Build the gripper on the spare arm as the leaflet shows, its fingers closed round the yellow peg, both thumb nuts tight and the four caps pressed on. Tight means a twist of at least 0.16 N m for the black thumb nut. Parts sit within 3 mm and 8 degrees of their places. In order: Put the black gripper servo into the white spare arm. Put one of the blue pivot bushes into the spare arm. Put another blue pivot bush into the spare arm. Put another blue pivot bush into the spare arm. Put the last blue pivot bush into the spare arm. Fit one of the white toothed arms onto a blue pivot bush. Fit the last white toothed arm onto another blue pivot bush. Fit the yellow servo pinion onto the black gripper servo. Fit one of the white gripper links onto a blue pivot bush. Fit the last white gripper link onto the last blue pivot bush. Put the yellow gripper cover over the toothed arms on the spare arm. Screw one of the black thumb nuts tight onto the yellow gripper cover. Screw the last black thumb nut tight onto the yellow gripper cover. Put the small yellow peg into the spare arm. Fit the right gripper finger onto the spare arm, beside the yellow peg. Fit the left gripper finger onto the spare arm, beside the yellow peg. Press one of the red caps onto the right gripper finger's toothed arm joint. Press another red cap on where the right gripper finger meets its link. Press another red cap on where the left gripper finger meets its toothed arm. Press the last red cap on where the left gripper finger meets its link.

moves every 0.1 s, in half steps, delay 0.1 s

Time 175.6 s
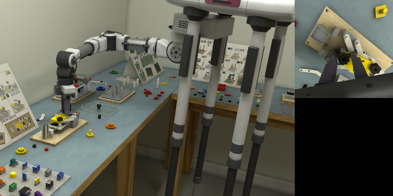C519 R421645592499600499553500415028e456581676

hold
R500500500
R500500500500508500500
R500500500500550500500
R500500502500596500500
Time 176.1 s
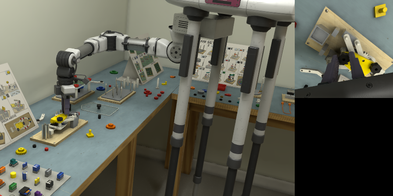C519 R421645592499600499542500409023e456581676

R500500502500620500500
R500500502500626500500e500506500
R500500502500626500500
R500500502500626500500
R500500502500626500500
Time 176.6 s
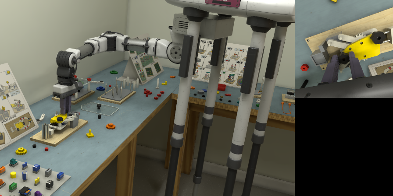C519 R421645592499600500440499420023e456582676

R500500502500628500500e502510502
R500500502500628500500
R500500502500626500500
R500500502500626500500
R500500502500626500500
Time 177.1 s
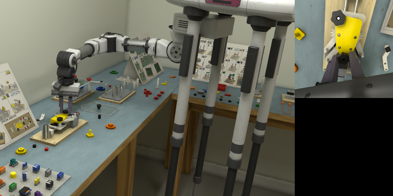C519 R421645593499600500401499517023e456583676

R500500502500628500500
R500500502500628500500e502512502
R502500502500626500500
R502500502500626500500
R502500500500626500500
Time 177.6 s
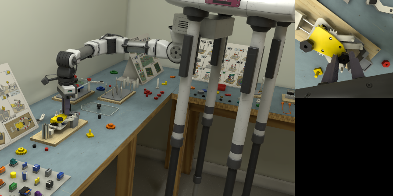C519 R421645592499600500470499595023e456585676

R502500500500628500500
R500500500500628500500
R500500500500626500500e500514498
R500500500500626500500
R500500500500626500500
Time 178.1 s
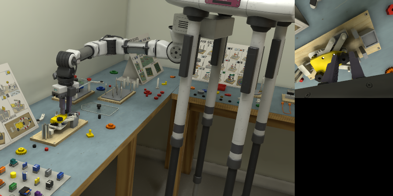C519 R421645592500600500572500570023e456588676

R500500500500626500500
R500500500500618500500
R500500500500578500500
R500500500500534500500
hold
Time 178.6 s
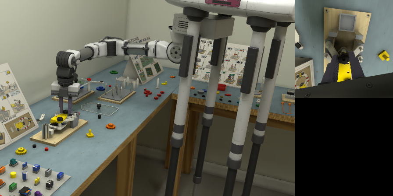C519 R421645592500600500600500498023e456589675

hold
R502500500500500500510
R502500500500500500508
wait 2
R500500500500492500500
R498500500500450500500
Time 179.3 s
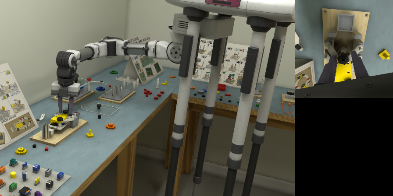C519 R421645592500600500600500498031e456589676

R500500502500406500500e500500500
R500500502500380500500
R500500502500376500500
R498498500500374500500
R500500500500374498500
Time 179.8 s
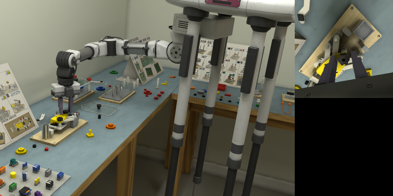C519 R421645593499600501567500574031e456587676

R500500500500374498500
R498500500500374500500
R500498500500374500500
R500500500500374500500
R500500500500376500500e500502500
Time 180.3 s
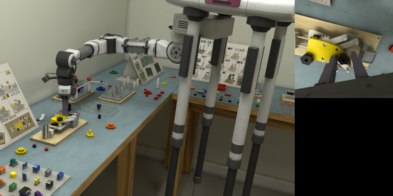C519 R421645593499600501464499593031e456584675

R500500500500376500500
R500500500500374500500
R500500500500374500500
R500500500500374498500
R500500500500376498500
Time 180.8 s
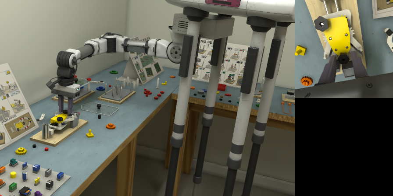C519 R421645592498600501401498512031e456583676

R500500500500376500500
R500500500500374500500
R500500500500374500500
R500500500500374498500
R500500500500374498500e500504500
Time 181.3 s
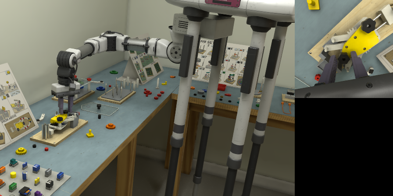C519 R421645592498600500444499417031e456581676

R500500500500374500500
R500500500500376500500
R500498502500384500500
R500500500500422500500
hold
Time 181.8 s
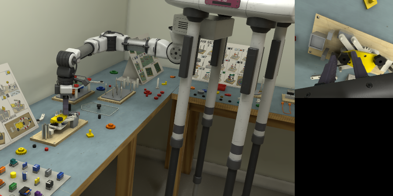C519 R421645593499600499543500410031e456581676

hold
hold
R500500500500500500469
hold
hold
hold
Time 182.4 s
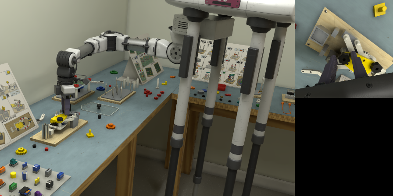C519 R421645592499600499549500413024e456581676

hold
hold
R500500502500526500500
R500500502500572500500
R500500502500610500500
R500500502500624500500e502506502
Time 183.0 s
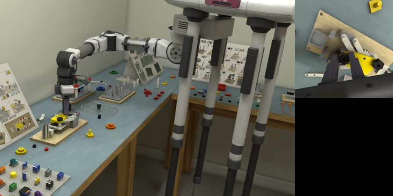C519 R421645592499600499520500402023e456581676

R500500502500626500500
R500500502500626500500
R502500502500628500500
R502500502500628500500
R502500500500626500500
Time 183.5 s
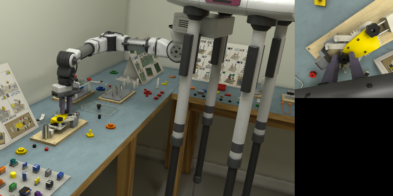C519 R421645592499600500422499437023e456582676

R502500500500626500500
R502500500500626500500e500510500
R502500500500626500500
R502500500500626500500
R502500500500626500500
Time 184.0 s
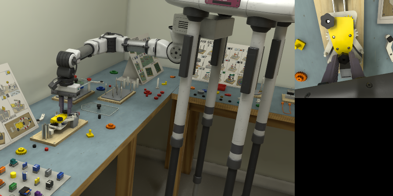C519 R421645592499600501408499540023e456583676

R502500500500626500500e500512498
R500500500500626500500
R500500500500626500500
R500500500500626500500
R500500500500626500500
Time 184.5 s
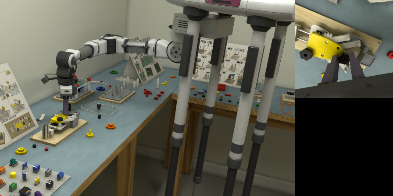C519 R421645592500600501493499600023e456586675

R500500500500626500500
R500500500500626500500e500516498
R500500500500626500500
R500500500500624500500
R498500500500624500500
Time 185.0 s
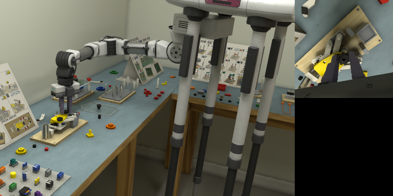C519 R421645592500600500586500552023e456588676

R498500500500600500500
R498500500500554500500
hold
hold
hold
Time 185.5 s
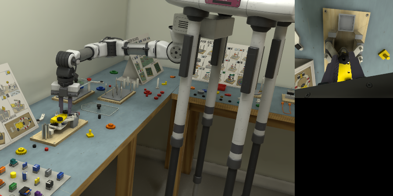C519 R421645592500600500600500498023e456589676

R500500500500500500510
R500500500500500500508
hold
hold
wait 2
R500500500500474500500
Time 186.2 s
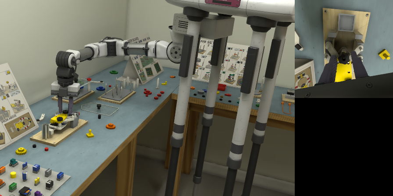C519 R421645592500600500600500498031e456589676

R500500500500428500500
R500500500500390500500
R500500500500376500500
R502500500500376500500
R502500500500376500500e498494498
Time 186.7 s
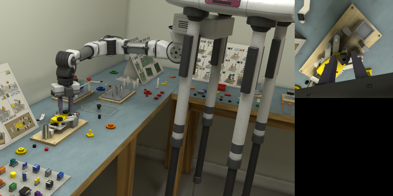C519 R421645592500600500567500574031e456586676

R500500500500374500500
R500500500500374500500
R500500500500376500500
R500500500500376500500
R500500500500374500500
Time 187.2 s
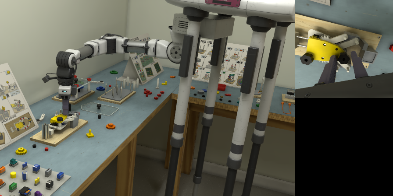C519 R421645592499600501466499594031e456584675

R500500500500374500500
R500500500500374500500e503500507
R500500500498374500500
R500500500498374500500
R500500502500376500500
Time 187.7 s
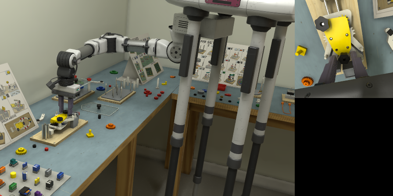C519 R421645592499600500401499512031e456583676

R500500500500376500500
R500500500500374500500
R500500500500374500500
R500500500500374500500e500502500
R500500500500376500500
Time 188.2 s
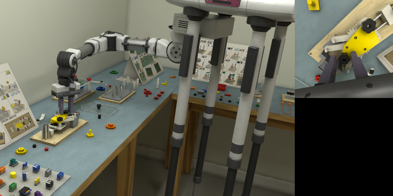C519 R421645592499600499443499418031e456582676

R500500500500376500500
R500500502500374500500
R500500500500374500500
R500500500500400500500
R500500500500448500500
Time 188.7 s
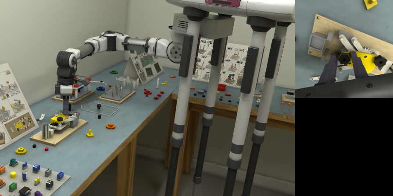C519 R421645593500600499542499409031e456581676

R500500500502484500500
hold
hold
R500500500500502500469
hold
